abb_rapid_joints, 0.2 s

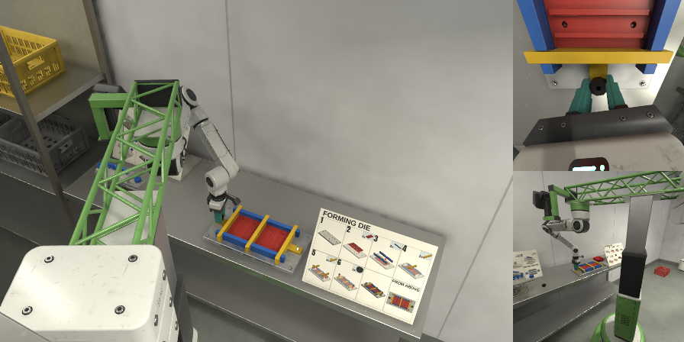R joints -1 93 143 126 -54 -48 148, 509 -144 50, 0 0 -100, -96 28 0, 29. Torso joints 601. Base. Camera -845 -316 1475, 76 1 -65, 0 -100 -1
MoveAbsJ [-1.3,92.7,142.7,126.5,-54.3,-48.3,148.5], vmax, fine, tool0;
g_MoveTo 28.7;
Set_torso [601.4];
Set_base [0.0,0.0,0.0];

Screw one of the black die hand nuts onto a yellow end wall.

MoveAbsJ [-1.0,92.5,143.3,125.9,-54.0,-47.8,149.4], vmax, fine, tool0;
g_MoveTo 42.7;
